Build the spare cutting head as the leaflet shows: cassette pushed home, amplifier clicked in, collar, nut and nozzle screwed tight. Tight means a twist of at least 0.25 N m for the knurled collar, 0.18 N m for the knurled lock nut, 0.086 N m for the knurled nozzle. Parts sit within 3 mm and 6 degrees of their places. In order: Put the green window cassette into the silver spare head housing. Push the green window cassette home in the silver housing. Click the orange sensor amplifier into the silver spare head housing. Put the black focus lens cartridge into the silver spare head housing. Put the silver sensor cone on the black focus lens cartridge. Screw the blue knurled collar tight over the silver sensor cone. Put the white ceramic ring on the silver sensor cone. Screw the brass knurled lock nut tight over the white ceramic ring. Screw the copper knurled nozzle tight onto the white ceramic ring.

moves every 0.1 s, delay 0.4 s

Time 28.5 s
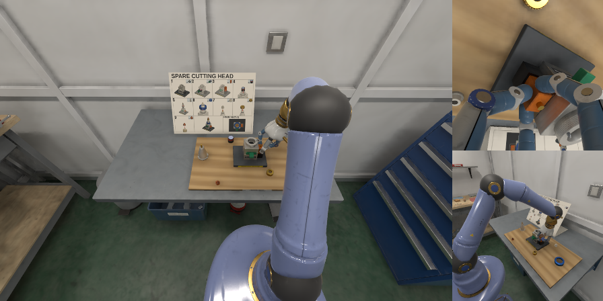C550 R539647380468595500405468500013t500498643i517508645m480509645e537550311

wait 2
R500501500t500507496i481492490m520492490
Rt500500499i500499500m500499500
R500500500t500499500i501500500m499500500
R500498500t500498500i501501500m499500500
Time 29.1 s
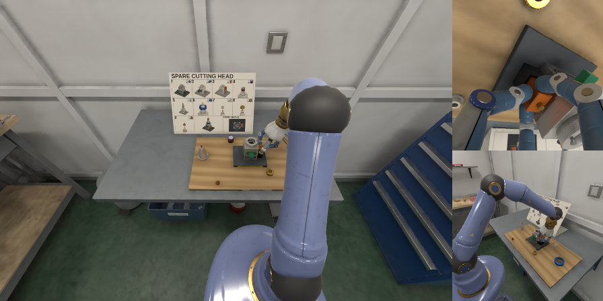C550 R539647380468595500405468500015t500497644i519509645m479510646e537550312

R505493500t500498500i501501500m499501500
R511485501t500497500i501501500m499501500
R513474503t500485501i507506500m493506500
R510466507499500499500t500487502i503504501m498503501
R503463521499501496500t500483502i507506501m494505501
R495465535499501494500t500485502i508505501m493505501
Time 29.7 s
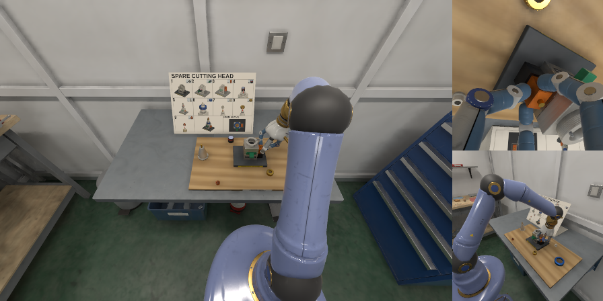C550 R543643380468595500405468501020t500494644i521510646m477511646e538549311

R482477541499502492500t500488501i506504500m494504500e485518525
R471491540500503490500i502501500m497502500e478521526
R460509529500503491500i499499500m501500500
R454525518500502492500i497498500m503499500
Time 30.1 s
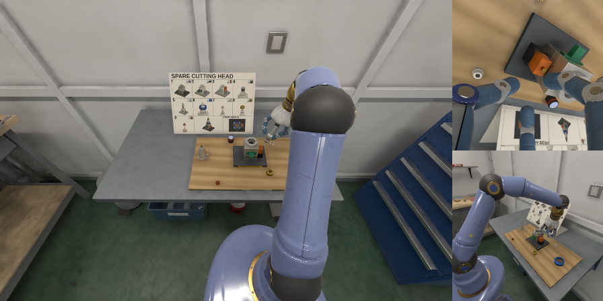C550 R543629389473596499404473502042t500476646i527515646m472516647e538551313

R452532511501502492500m504498500
R452534509501502492500i498499500
R456532507500502493500
R461528506500502494500m501499500
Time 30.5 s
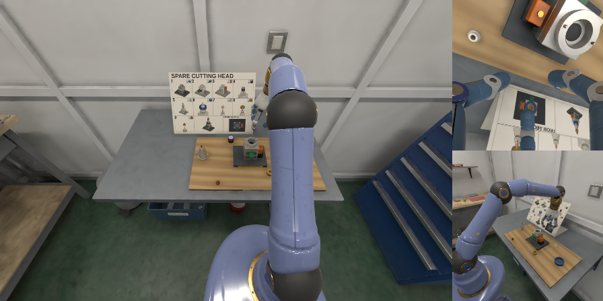C550 R526633402488599499401488506049t500469647i528516646m470518647e527559322

R470521505501501496500m501499500
R479513504501501497500
R490506502
hold
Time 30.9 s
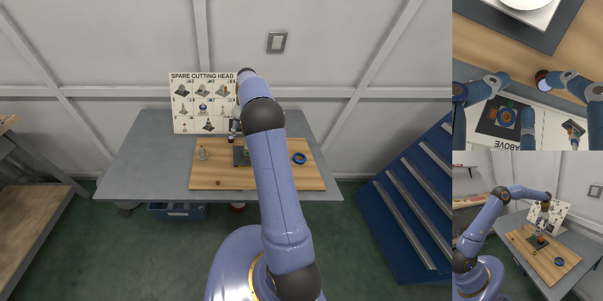C550 R509645404497600499400497509046t500469647i527515646m472516647e515566325

R500500499
hold
R500501500
R500508500
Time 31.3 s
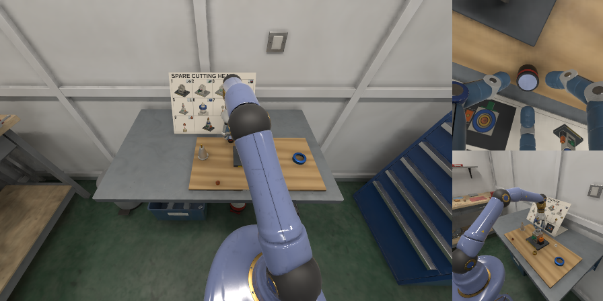C550 R504649405500600500400500510046t500469647i527515646m473516647e512568326

R500515499
R500514499
R501509500
R501504500
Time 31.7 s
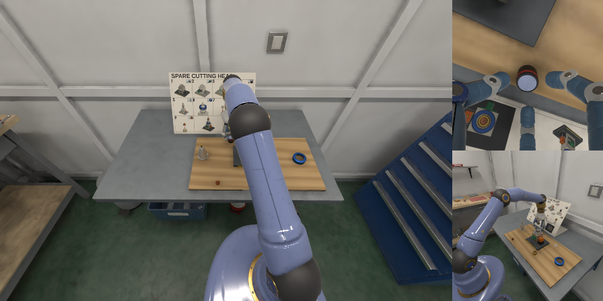C550 R504651405500600500400500510046t500469647i527515646m473515647e512569327

hold
hold
Rt500503500i498499500m502499500
Rt500505500i496498500m504498500
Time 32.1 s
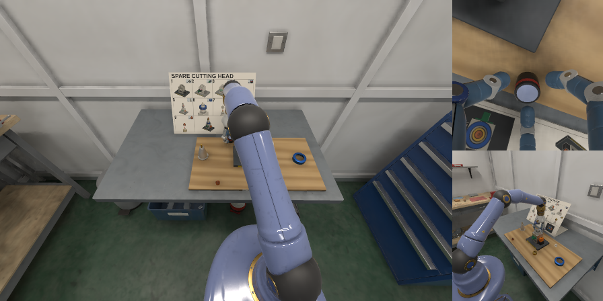C550 R504655405500600500400500509046t500469647i527515646m473515647e512570327

Rt500505500i496498500
Rt500505500i496498500m504498500
Rt500505500i496498500m504497500
Rt500505500i496498500m504497500
Rt500505500i496498500m504497500
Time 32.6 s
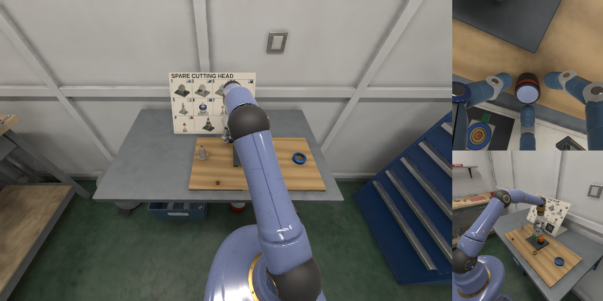C550 R504655405500600500400500509038t500474647i524514646m476514647e512570327

Rt500505500i496498500m504498500
Rt500499500i496498500m505498500
Rt500502499i497498499m503498499
Rt500508496i491495495m509494495
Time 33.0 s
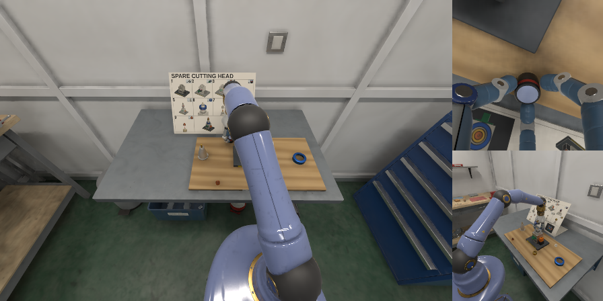C550 R504655405500600500400500510029t500479647i520512646m480511647e512570327

Rt500513494i486492492m515492492
Rt500514494i484491492m517491491
R500499500
R500493500e497499498
R501486499t500512495i485491492
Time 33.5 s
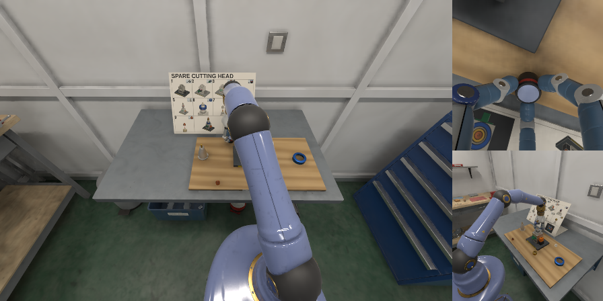C550 R504655405500600500400500509025t500480646i518511646m481510647e512570327

R504480496500503500500
R508475493500505500500
R510467488500508500500
R512461483500510500500
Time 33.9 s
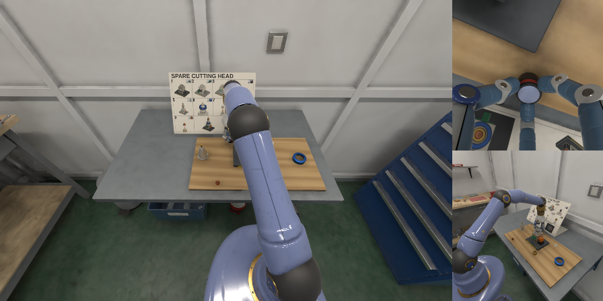C550 R504653405500600500400500509024t500482646i518511646m482510646e511569326

R514456480499511500500
R517455479499512500500
R522460475499513500500
R526468469499514500500
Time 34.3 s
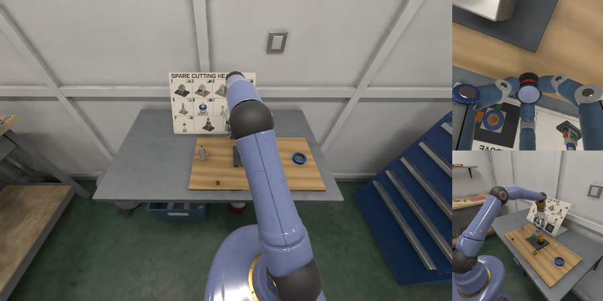C550 R508641401500600501402500519024t500482646i518511646m482510646e513560320

R526486468499513500500
R524502470499510499500
R516511479499507499500e502491484
R508512489
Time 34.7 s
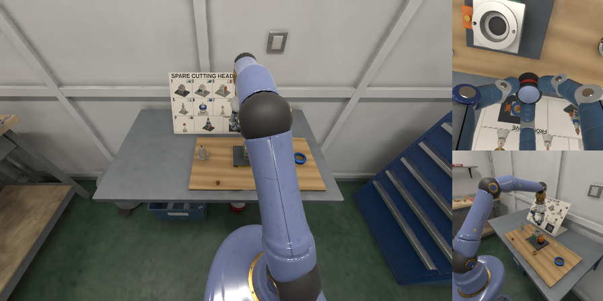C550 R516623391499600501407499537024t500482646i518511646m482510646e518549308

R503508496
hold
hold
hold
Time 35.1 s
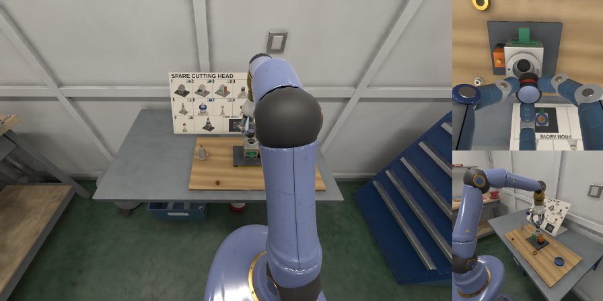C550 R525624380500600500413500549024t500482646i518511646m482510646e520545301

hold
hold
R501504500
R501508500
R501508501
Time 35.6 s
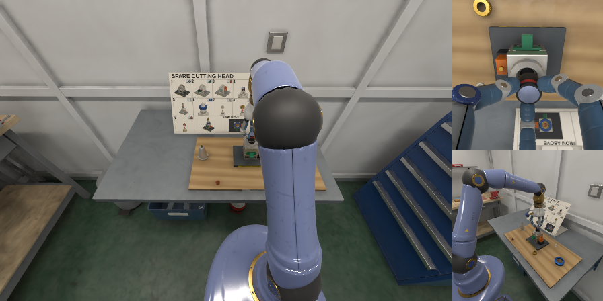C550 R525625380500600500413500549024t500482646i518511646m482510646e520545300

R501506500
R500505500
R500506500
R500506500
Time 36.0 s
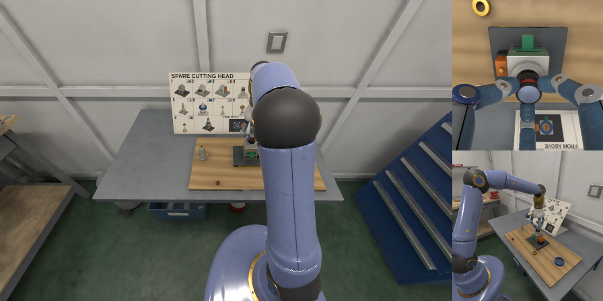C550 R525628380500600500413500549024t500482646i518511646m482510646e520545301

R500506500
R500504500
R500503500
R500502500
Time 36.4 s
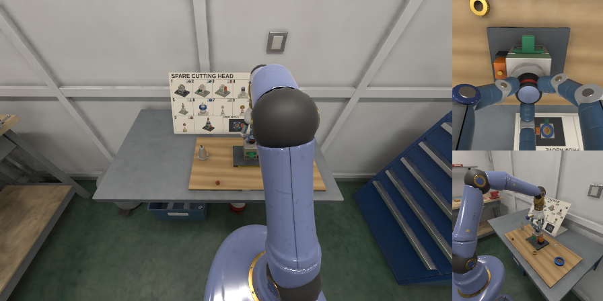C550 R525630380500600500413500549024t500482646i518510646m482510646e520546302

hold
hold
Rt500509496i489493495m513493494
Rt500503499i496498498m504498498
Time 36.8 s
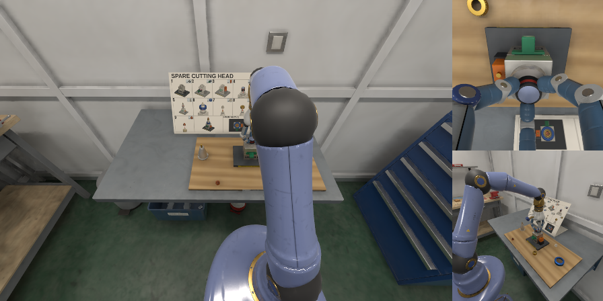C550 R525632380500600500413500549024t500482646i518510646m482510646e520546302

Rt500499500i501500500m499500500
Rt500499500i501501500m499501500
Rt500498500i501501500m499501500
Rt500498500i502501500m498501500
Rt500493500i505503500m495503500
Rt500492500i507504500m494504500
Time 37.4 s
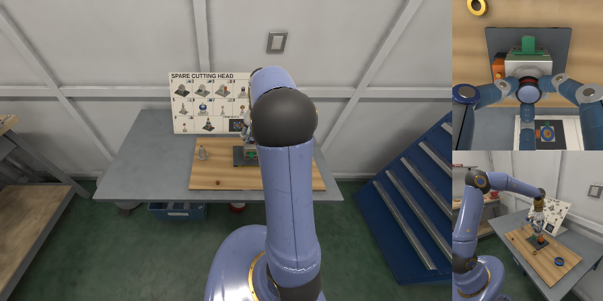C550 R525632380500600500413500549029t500479647i520512646m480511647e520546302

Rt500493500i504503500
Ri502501500
hold
R500499500
R499497501
R498490502500499500500
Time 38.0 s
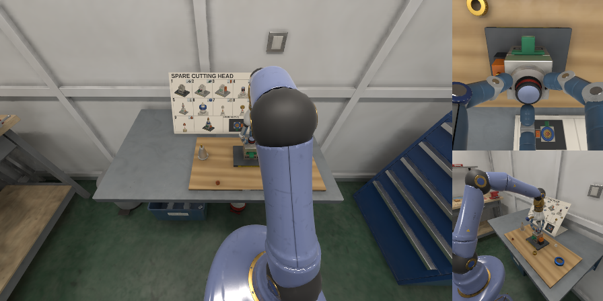C550 R525632380500600500413500549043t500471647i526515646m475515647e520546302

R495483504500496500500t500497500i503502500m498501500
R484480510500488500500t500493500i506504500m494503500
R473483516500480500500t500493500
R466488516500476500500
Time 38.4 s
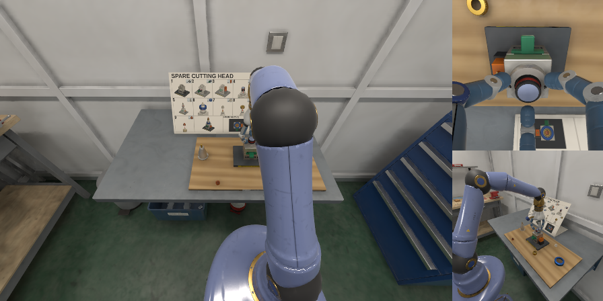C550 R525630380500600500412500548044t500470647i526515646m474515647e520546302

R464493512500475501500i502501500
R462501504500475501500
R460509498500475500500
R459514494501475500500
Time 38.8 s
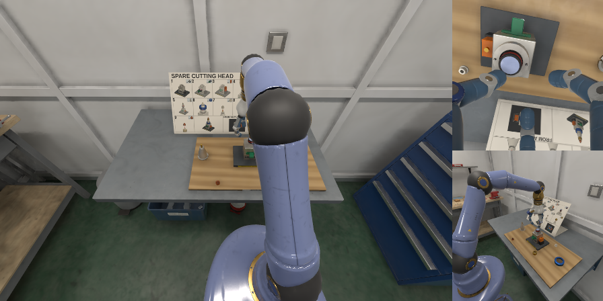C550 R513622386500600500402500519057t500463647i531518646m468518647e518548305

R460516493501475501500
R460517493500475501500e485505500
R460517493500475500500
R460517493500476500500
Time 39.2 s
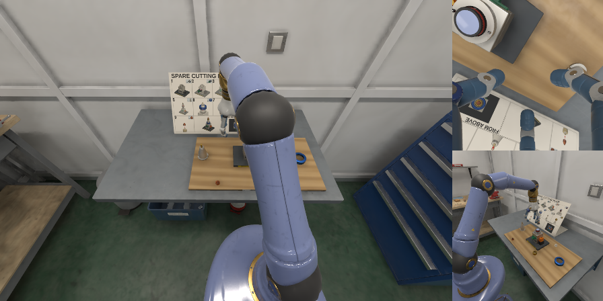C550 R498626386500600500401500486058t500463647i532519646m468518647e514550307

R464515493500478501500
R472511494500483501500
R481508496501488500500
R491504498501494500500
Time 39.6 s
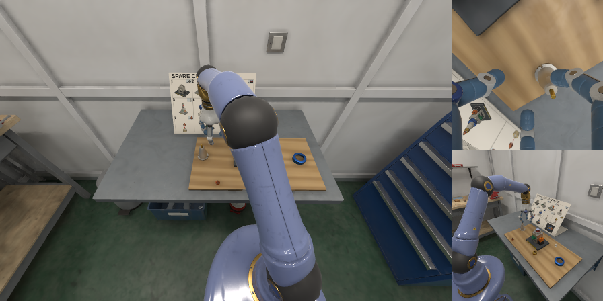C550 R480633382501600500413500450058t500463647i532519646m468518647e507553308

hold
hold
R500508500
R500518501
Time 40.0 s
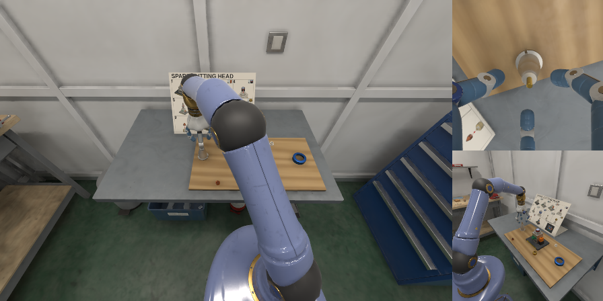C550 R471637381501600500424501435058t500463647i532519646m468518647e504555309

R500524501
R500525500
R500525499
R500524499
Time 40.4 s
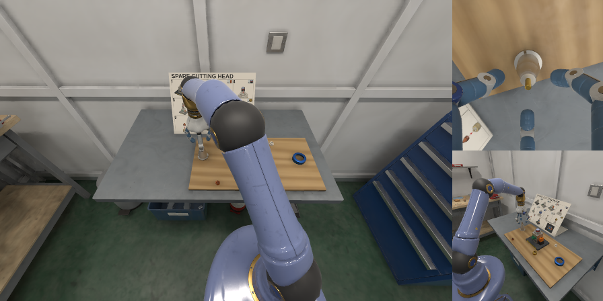C550 R471641381500600500424500435058t500463647i532519646m468518647e504556309

R500518500
R500511500
R500505500
R500501500
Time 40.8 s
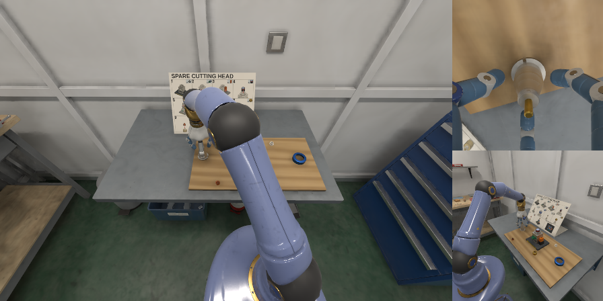C550 R471652380500600500424500435058t500463647i532519646m468518647e502559312

hold
Rt500503500i498499500m503499500
Rt500505500i496498500m505498500
Rt500505500
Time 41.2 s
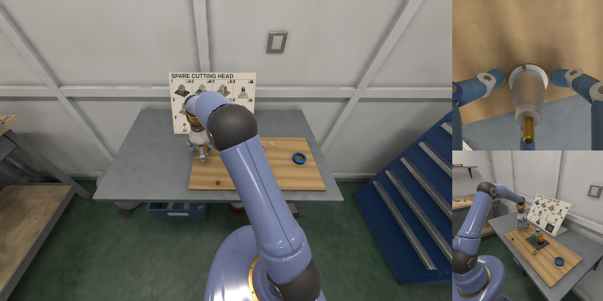C550 R471655381500600500424500435058t500463647i532519646m468518647e502560313

Rt500505500i496498500m505497500
Rt500505500i496497500m504497500
Rt500505500m504497500
Rt500505500i496497500m505497500
Rt500505500i496498500m505497500
Rt500505500i496498500m505497500
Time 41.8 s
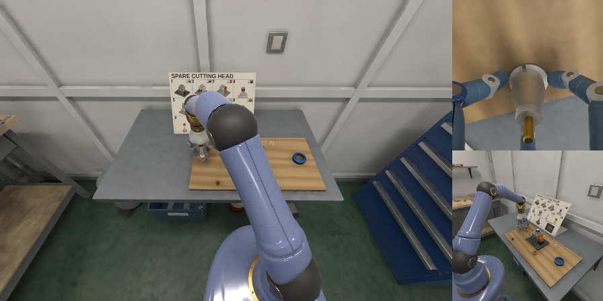C550 R471655381500600500424500435047t500469647i528516646m473516647e502560313

Rt500501500i499499500m505497500
Rt500501499i499499499m502499499
Rt500506497i492495497m508496496
Rt500512495i486492494m513493493
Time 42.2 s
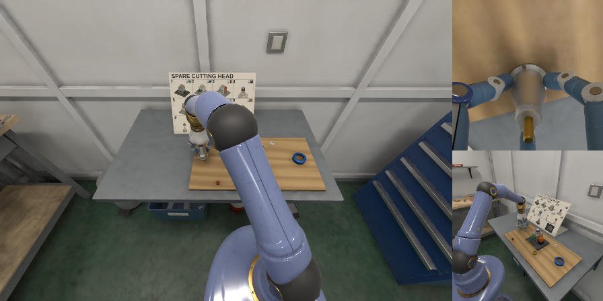C550 R471655381500600500424500435036t500475647i524514647m478512647e502559313

Rt500510496i488493495m511493494
Rm511494495
R501498500t500509497
R502492500
R504485500
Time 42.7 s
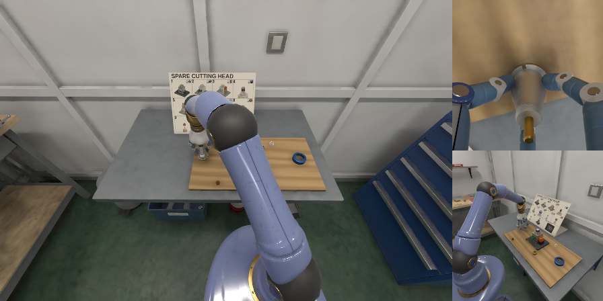C550 R471655381500600500424500435032t500476646i523513646m481511646e502560313

R511482500500499500500
R520479500499498500500t500510497i487492495m512493495
R530473499t500512496i486491494m513492494e515486490
R538468499500498500500t500513495i484491493m515491493e518483487
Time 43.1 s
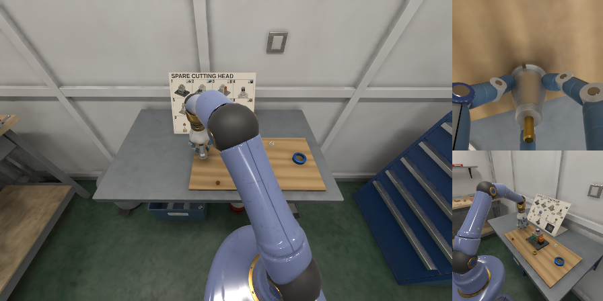C550 R472651381500600500424500435032t500476646i523513646m481511646e503558312

R542467499500497500500i484490492m515491492
R545467500
R544466500500498500500
R543465499500497500500
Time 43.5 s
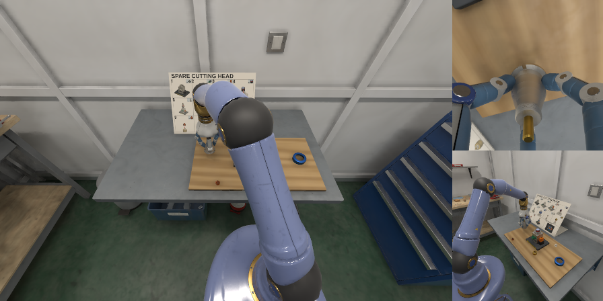C550 R484641381500600500426500433032t500476647i522513646m481511646e510552308

R544466499
R545471501499498499500
R543486501499497499500
R538501500
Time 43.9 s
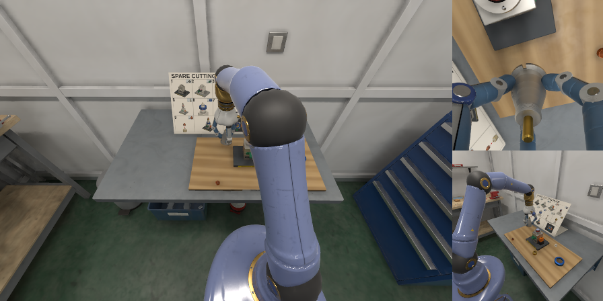C550 R503626381499600501429500430032t500476647i522513646m481511646e520546302

R526510499500499500500
R514512499
R506508499
R502503500500500499500
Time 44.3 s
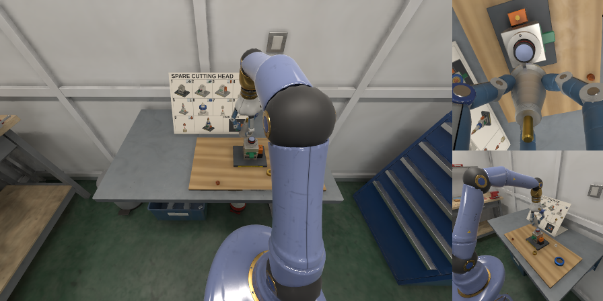C550 R521620381499600500431500428032t500476647i522513646m481511646e526544301

hold
hold
hold
hold
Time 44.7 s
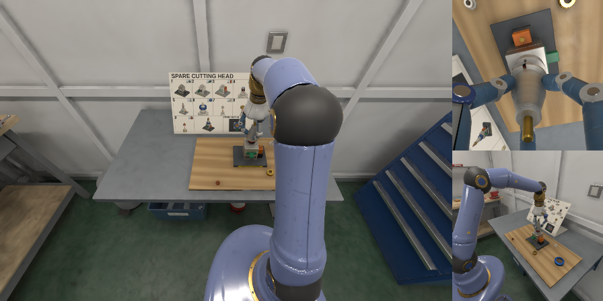C550 R525624381500600500431500427032t500476647i522513646m481511646e527544301

R499501500500499499500
R499503500501498498500
R499504500
R500504499
R501505499
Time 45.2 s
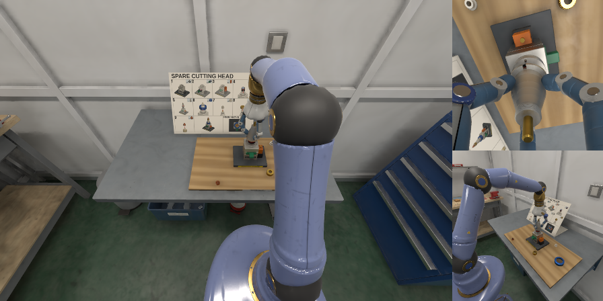C550 R525624381501600500432501427032t500476647i522513646m481511646e527544301

R500505499
R500505500
R500504500
R500504500
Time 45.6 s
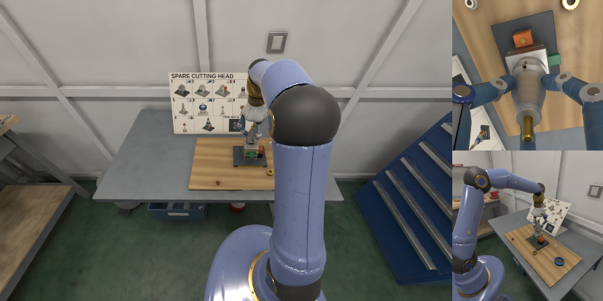C550 R525626381502600501432502426032t500476647i522513646m481511646e527544301

R499503500
R499502500
hold
hold
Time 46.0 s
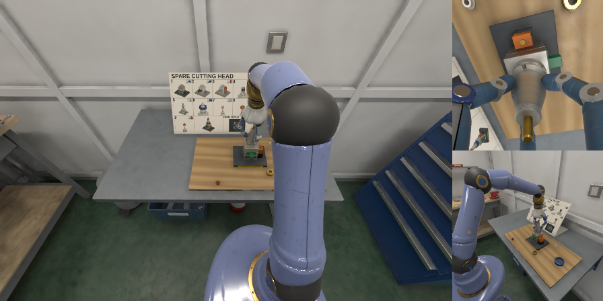C550 R525628381502600501432502426032t500476647i522513646m481511646e526544301

R500500500t500510496i488492495m511494495
Rt500504499i496497499m504498499
Rt500499500i501500500m499500500
Rt500499500i501501500m499501500
R500500500t500498500i501501500m498501500
Rt500498500i502501500
Rt500494500i505503500m494503500
Rt500489500i509505500m490506500
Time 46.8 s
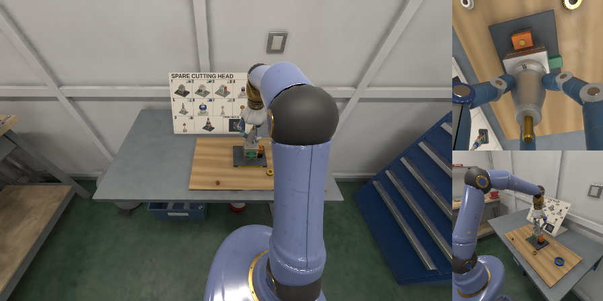C550 R525629381502600501432502426036t500474647i524514646m479512646e526544302

Rt500491500i507504500
Ri504502500
Rm497502500
hold
hold
